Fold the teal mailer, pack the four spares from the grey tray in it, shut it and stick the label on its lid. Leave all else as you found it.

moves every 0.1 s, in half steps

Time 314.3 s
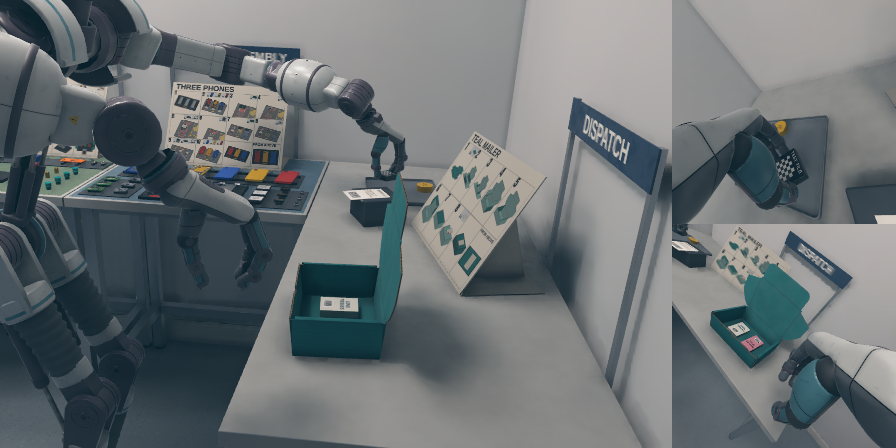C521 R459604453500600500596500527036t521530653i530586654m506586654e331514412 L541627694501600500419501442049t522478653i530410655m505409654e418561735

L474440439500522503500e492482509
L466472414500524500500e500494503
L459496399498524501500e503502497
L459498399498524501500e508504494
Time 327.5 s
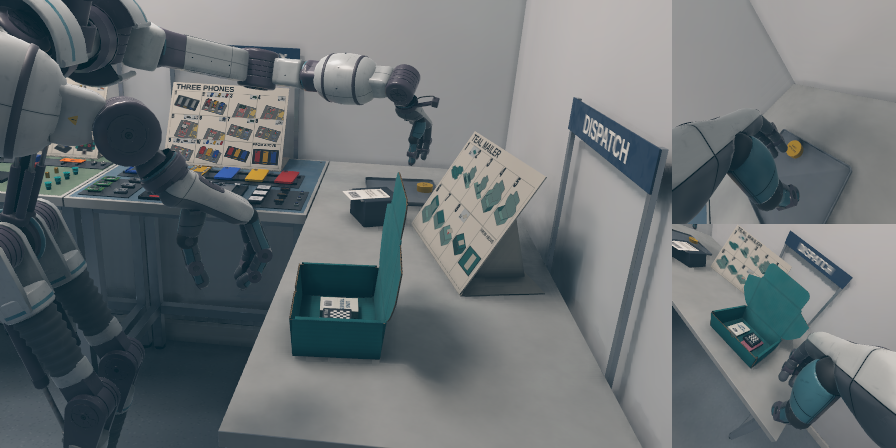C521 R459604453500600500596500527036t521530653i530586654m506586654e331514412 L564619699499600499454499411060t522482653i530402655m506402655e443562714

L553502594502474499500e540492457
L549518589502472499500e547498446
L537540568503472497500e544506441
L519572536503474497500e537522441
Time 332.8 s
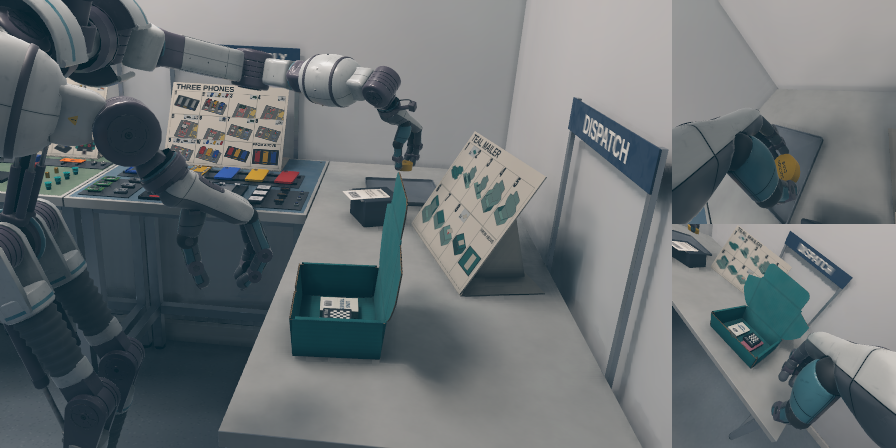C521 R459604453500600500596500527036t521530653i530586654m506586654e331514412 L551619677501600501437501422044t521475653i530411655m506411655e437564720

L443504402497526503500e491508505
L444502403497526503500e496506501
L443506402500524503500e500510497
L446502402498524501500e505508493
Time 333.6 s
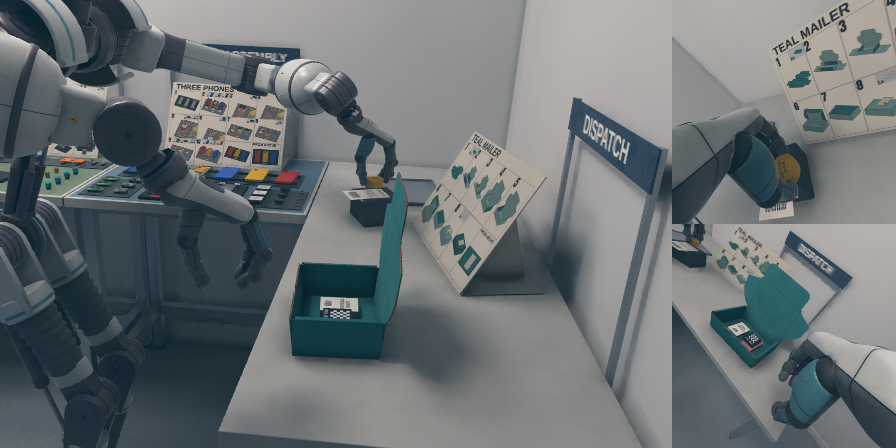C521 R459604453500600500596500527036t521530653i530586654m506586654e331514412 L526619635501600501413501450043t521475653i530411655m506411655e438567718

L448504398497526503500e523514474
L448502401498526501500e524516470
L447498404498524501500e525514467
L443502405500524503500e527514463
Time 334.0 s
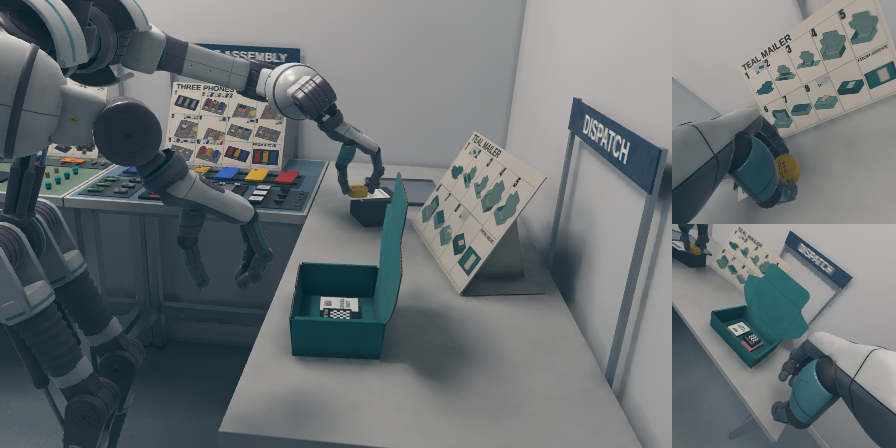C521 R459604453500600500596500527036t521530653i530586654m506586654e331514412 L516619616501600500406501465043t521475653i530411655m506411655e443570711

L443502405500524503500e530514460
L447500404498524501500e531514456
L450498404498526501500e532514451
L450494404500526500500t503478496e532512448
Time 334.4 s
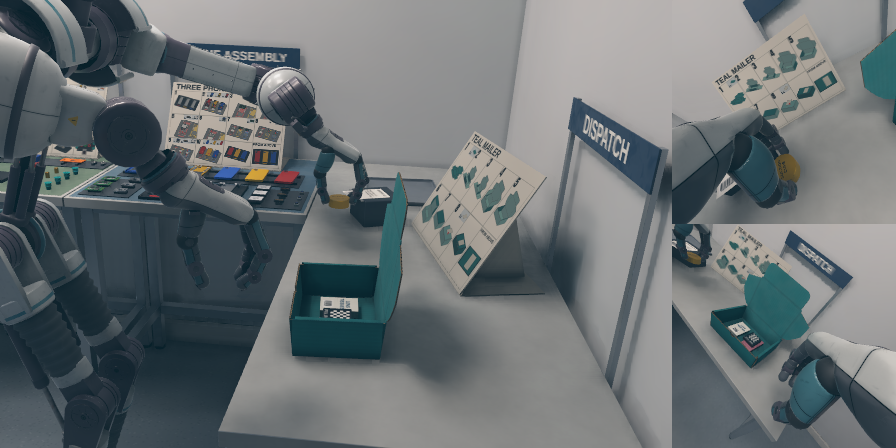C521 R459604453500600500596500527036t521530653i530586654m506586654e331514412 L504619595500600500402500482043t521475653i530411655m506411655e450573702

L447498404500526500500e533512445
L449498402498526501500e534512441
L457500406498530501500e530510445
L467500416500536500500e525504454
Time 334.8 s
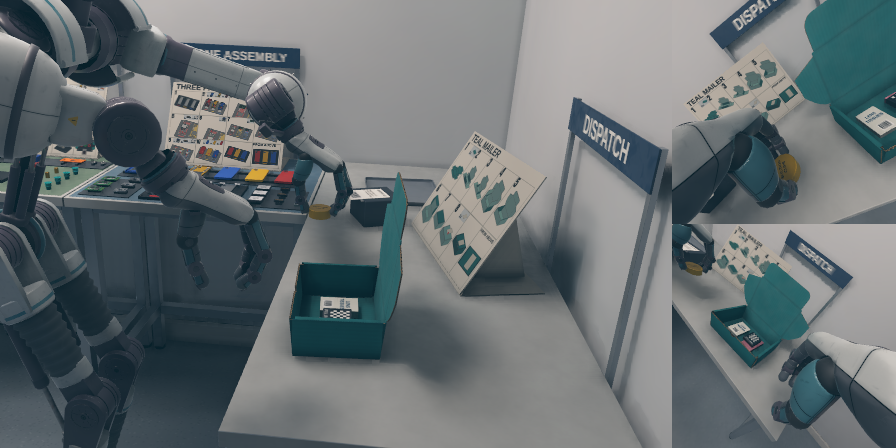C521 R459604453500600500596500527036t521530653i530586654m506586654e331514412 L492619572500600500400500505043t522475653i530411655m506411655e457576689

L479498427500538500500e519498466
L488500438498538501500e514496476
L497500446498538501500e510494484
L502502449497538500500e508492488
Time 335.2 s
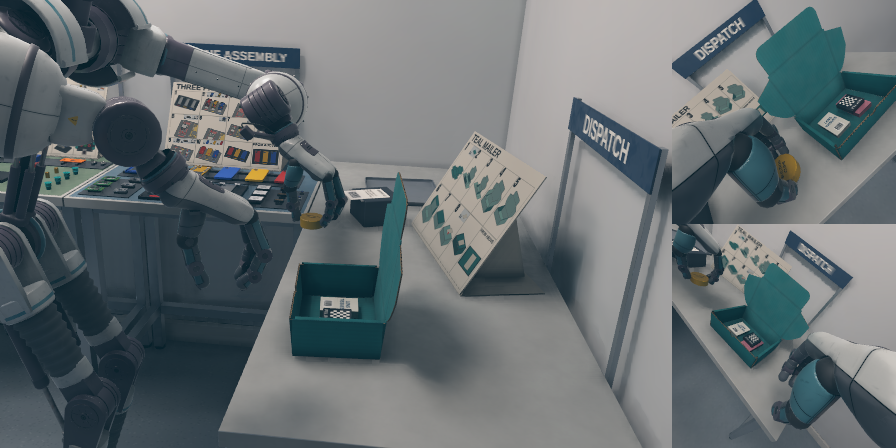C521 R459604453500600500596500527036t521530653i530586654m506586654e331514412 L489619558500600501406500533043t522475653i530411655m506411655e461575682

L505502452497536500500
L507500455498536501500
L507500458498538501500
L506500457497538500500
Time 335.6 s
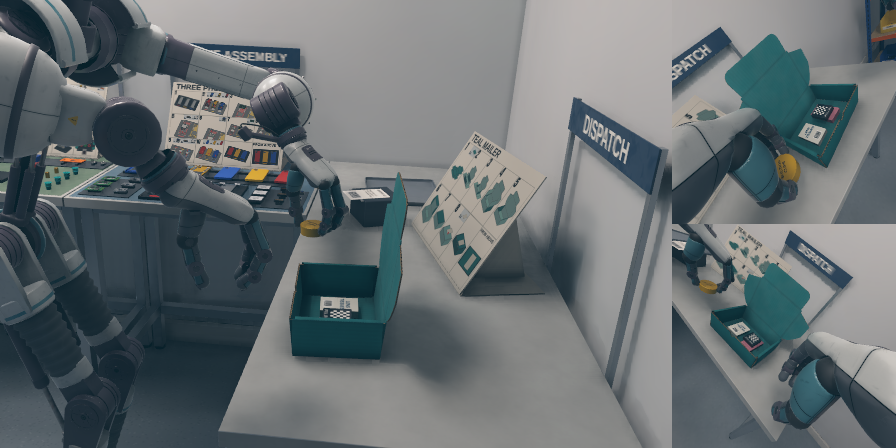C521 R459604453500600500596500527036t521530653i530586654m506586654e331514412 L490619548500600501418499558043t522475653i530411655m506411655e463573678

L507500458497538500500
L510500458498538501500e511484486
L513500459498538501500e513480481
L514500457498538501500e514484479
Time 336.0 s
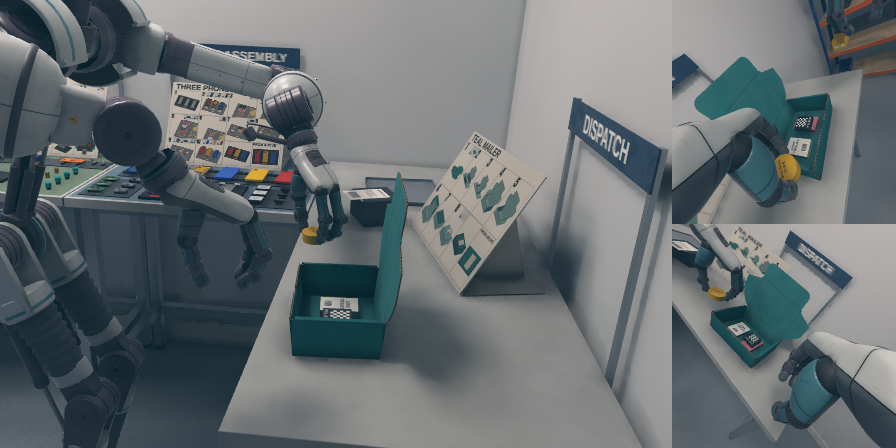C521 R459604453500600500596500527036t521530653i530586654m506586654e331514412 L491619539500600501435499576043t522475653i530411655m506411655e466570674

L518500459498536501500e513488474
L520500458498536501500e514488470
L523500458497538500500e515488465
L526502456498538501500
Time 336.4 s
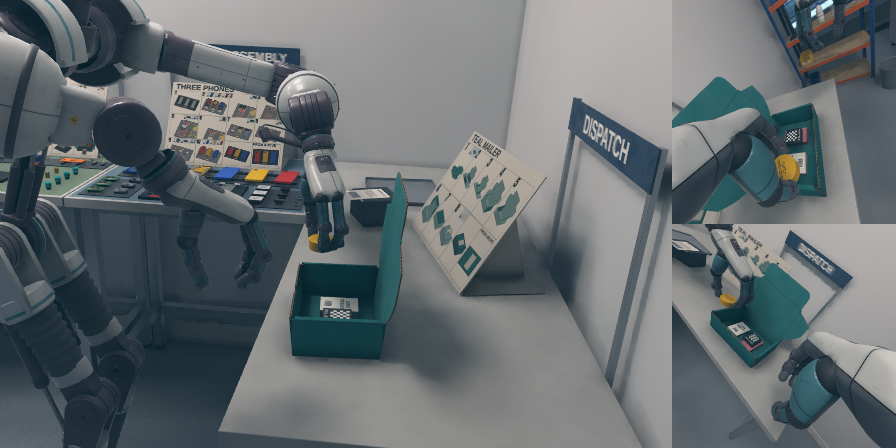C521 R459604453500600500596500527036t521530653i530586654m506586654e331514412 L495619529500600501463499593043t523475653i530412655m506411655e470567666

L535498454498536501500
L538500451498536501500
L539512456497538500500t500478496
L532528463499538498500
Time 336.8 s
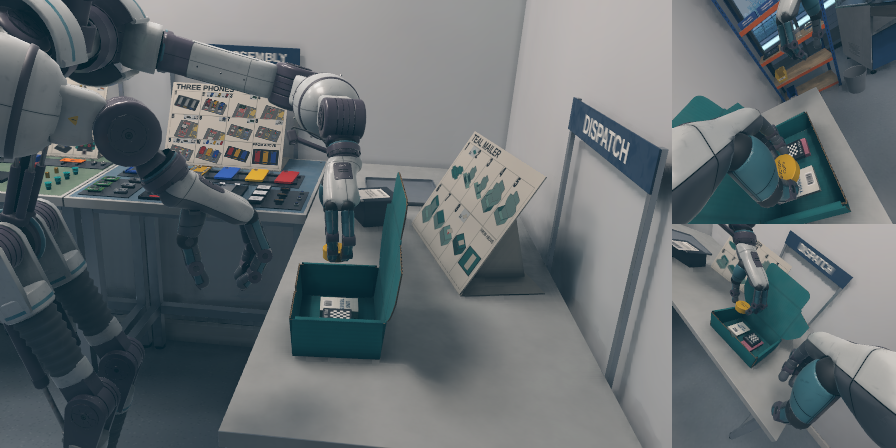C521 R459604453500600500596500527036t521530653i530586654m506586654e331514412 L502620519500600500490500599043t523475653i530412655m506411655e472566654

L519528476500528500500
L507514489
L502500499499502498500
hold
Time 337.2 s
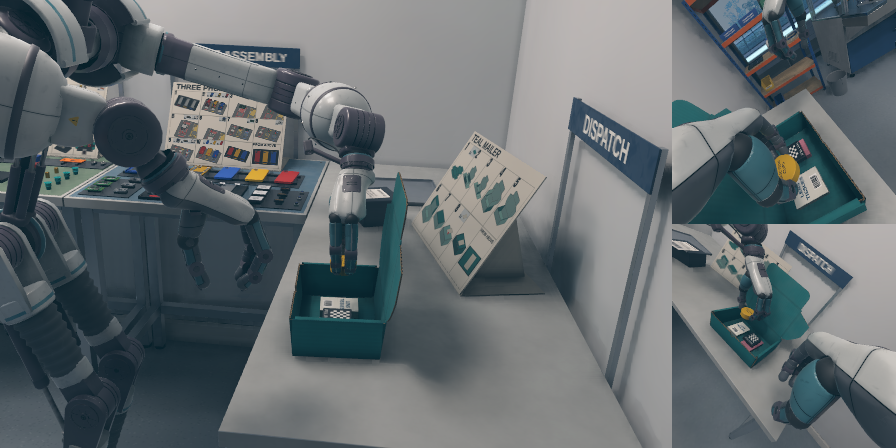C521 R459604453500600500596500527036t521530653i530586654m506586654e331514412 L505624515500600500503500600043t522475654i530412655m506411655e473569648

hold
hold
L502502499
L503502500
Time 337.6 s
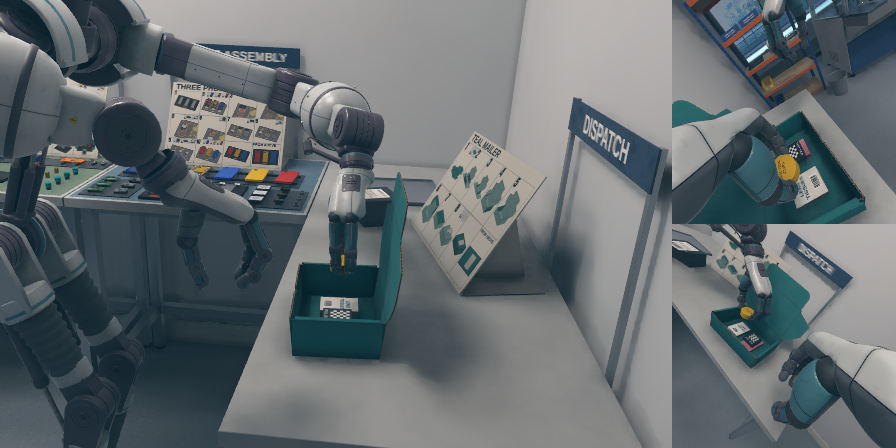C521 R459604453500600500596500527036t521530653i530586654m506586654e331514412 L505624516500600500502500600043t522475654i530412655m506411655e473569649

hold
hold
L500500500
hold
L500506500
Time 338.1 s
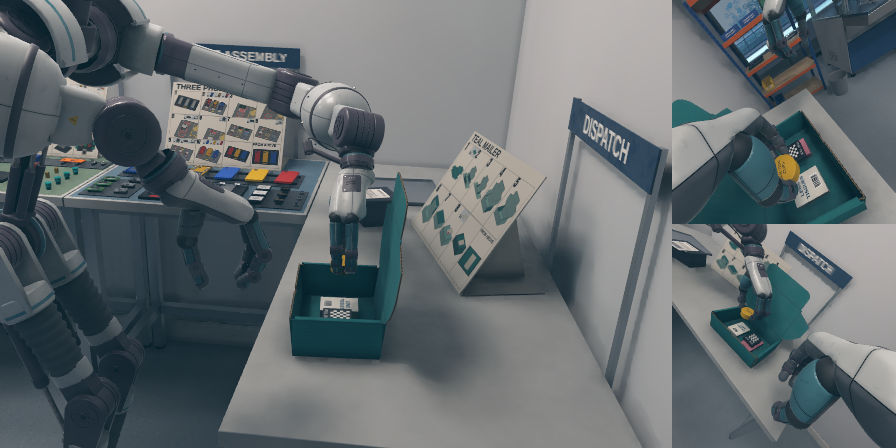C521 R459604453500600500596500527036t521530653i530586654m506586654e331514412 L505624516500600500502500600043t522475654i530412655m506411655e473569648

L500530503e497508500
L499556506e493522501
L499568508e491532502
L499566508
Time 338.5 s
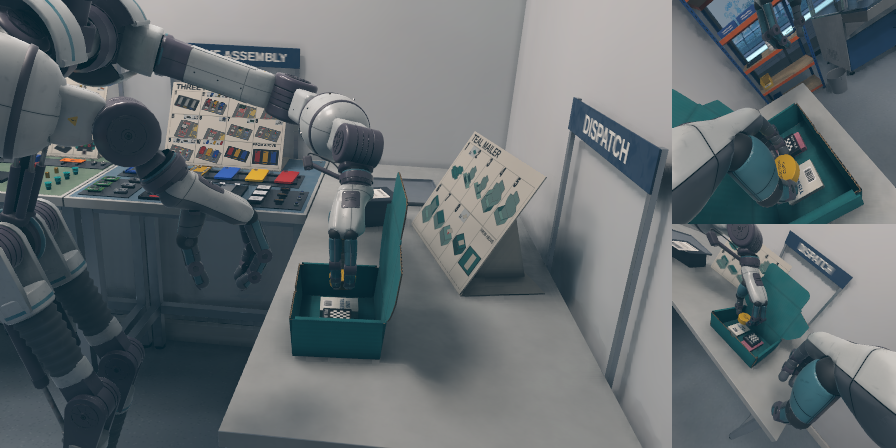C521 R459604453500600500596500527036t521530653i530586654m506586654e331514412 L505634517500600500502500600043t522475654i530412655m506411655e471573649

L499548506
L500532503
L500522500
L499520498
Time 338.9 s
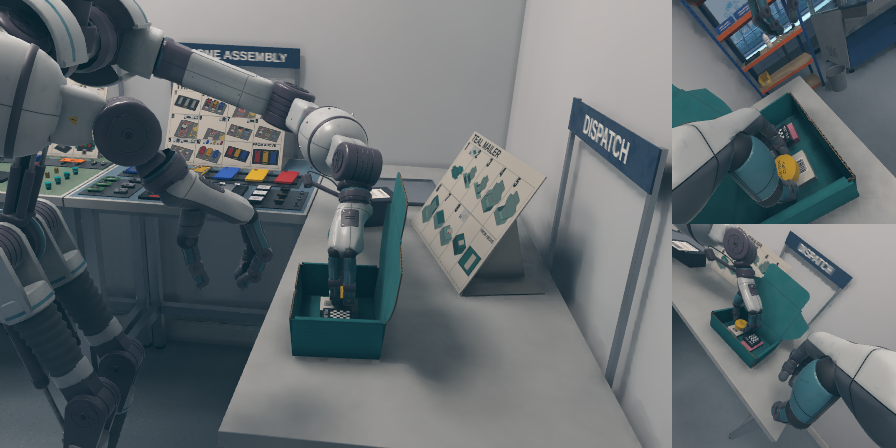C521 R459604453500600500596500527036t521530653i530586654m506586654e331514412 L505642517500600500502500600043t522475654i530412655m506411655e470578649

hold
L500504500
hold
hold
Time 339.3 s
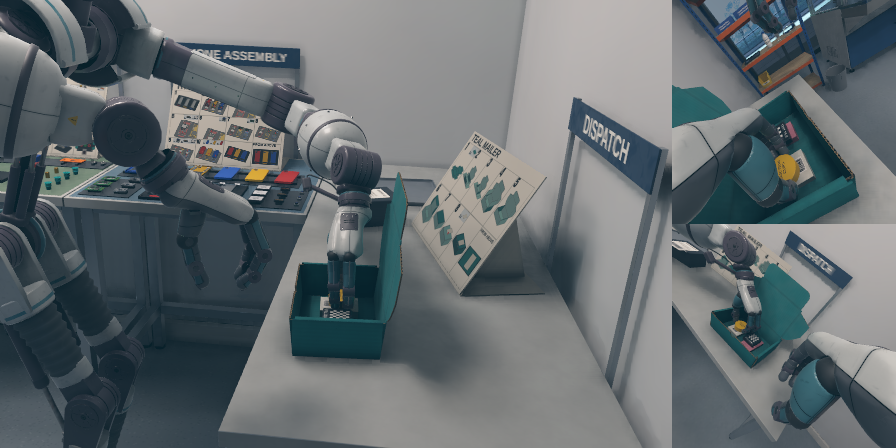C521 R459604453500600500596500527036t521530653i530586654m506586654e331514412 L505643517500600499502501600043t522475654i530412655m506411655e469578649

hold
Lt500483497i500510498m500506499
Lt500494499i500503499m500502499
Lt500501500i500499500m500499500
hold
Li500499500m500499500
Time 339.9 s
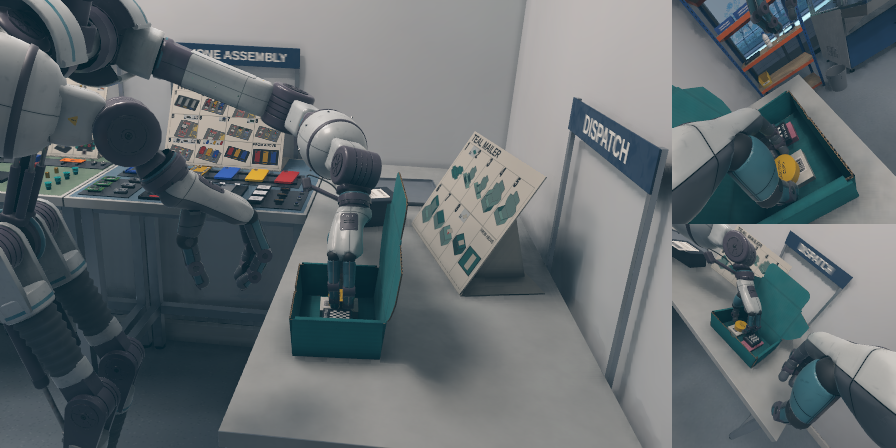C521 R459604453500600500596500527036t521530653i530586654m506586654e331514412 L505643517500600499502501600047t522477654i530411655m505410655e469579649

Lt500501500m500499500
Lt500503500i500497500m500497500
Lt500505500i500494500m500494500
Lt500502500i500495500m500493500
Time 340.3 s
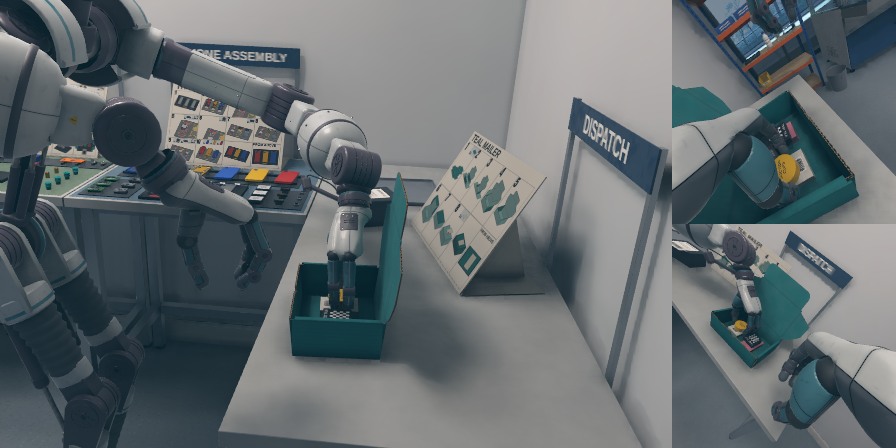C521 R459604453500600500596500527036t521530653i530586654m506586654e331514412 L505643517500600499502501600052t522480654i530407655m505408654e469579649

L500502500i500498500m501494500
L500498500t500498500
L498482501
L498462501m500501500
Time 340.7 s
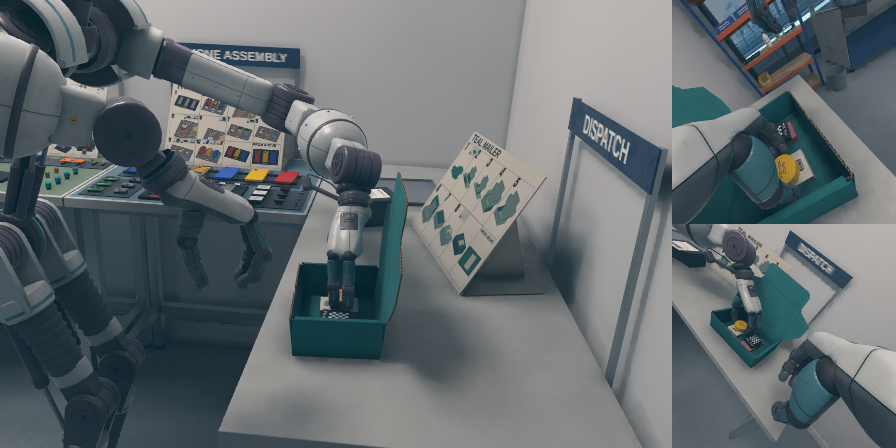C521 R459604453500600500596500527036t521530653i530586654m506586654e331514412 L505642517500600500502500600056t522479654i530405655m506402654e470578649

L499444498m500503500e511466504
L496434501
L491422518495500497500
L482426541489500493500
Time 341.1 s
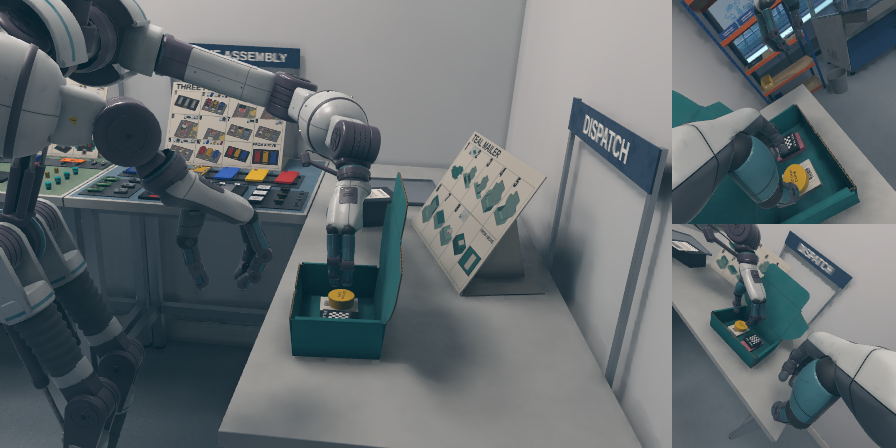C521 R459604453500600500596500527036t521530653i530586654m506586654e331514412 L504628518501600498502502600054t522479654i530405655m506405654e471571653

L467450571480500488500
L454476592475500485500e452518640
L445492604470498483500e433528652
L450490597472498484500e426526640
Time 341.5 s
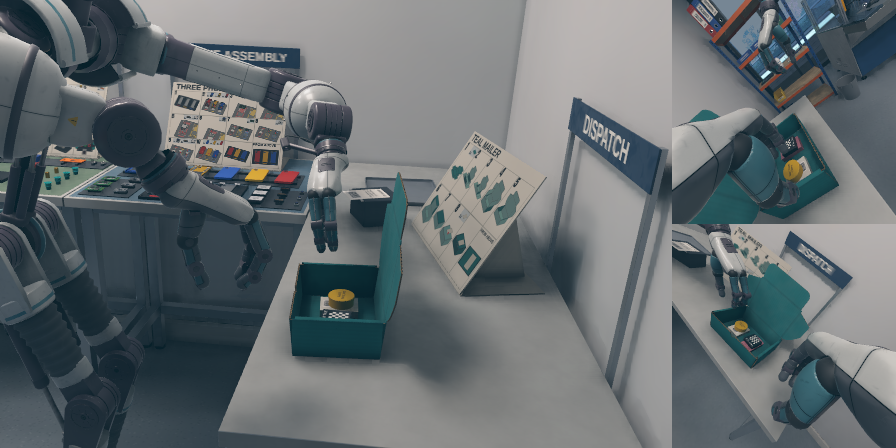C521 R459604453501600500596499527036t521530653i530586654m506586654e331514412 L496620536513597481503519598054t522479654i530405655m506405654e462573680

L467498561482500491500
hold
L500504497
hold
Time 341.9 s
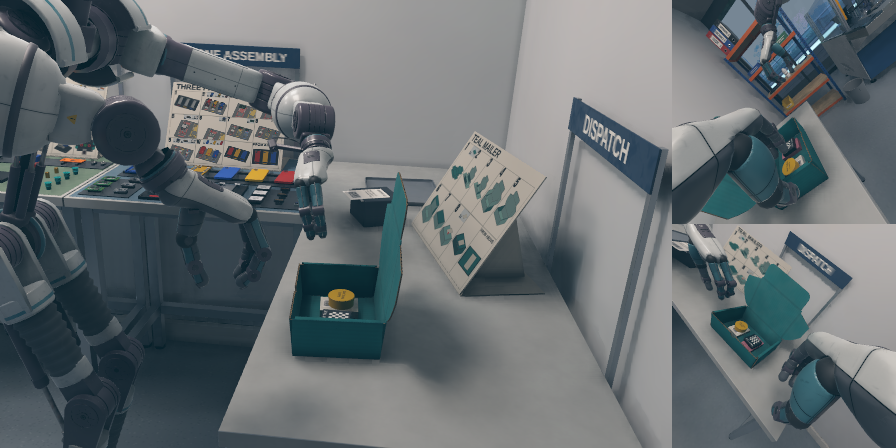C521 R459604453500600500596500527036t521530653i530586654m506586654e331514413 L491620543517595473504526596054t522479654i530405655m506405654e456576691

hold
hold
L498500504
L500500503
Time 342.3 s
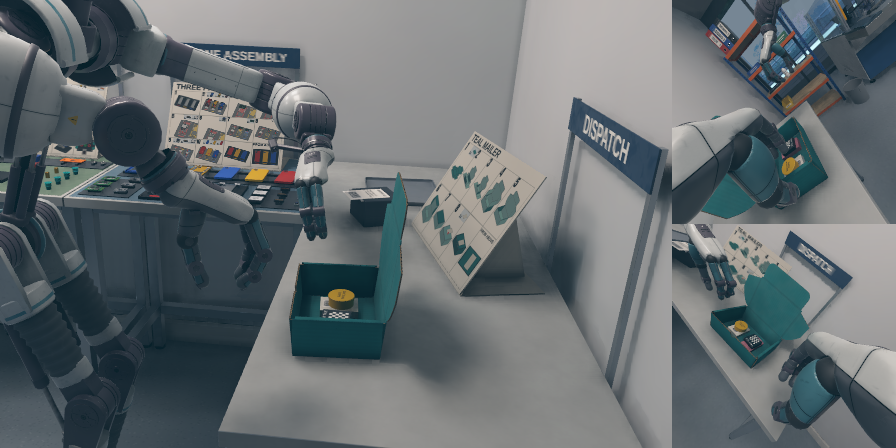C521 R459604453500600500596500527036t521530653i530586654m506586654e331514412 L492620543517595474504526596054t522479654i530405655m506405654e456576691

L500500500
hold
hold
hold
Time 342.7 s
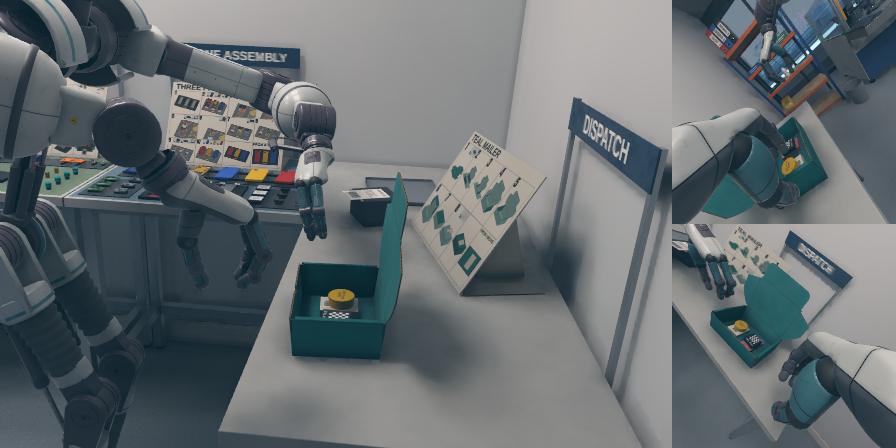C521 R459604453500600500596500527036t521530653i530586654m506586654e331514412 L492620543517595474503526596054t522479654i530405655m506405654e456576692

hold
R501500502 L500500503 B500499500
R503500503 L501500504 B499498500
R501500504 L503500503 B499498500
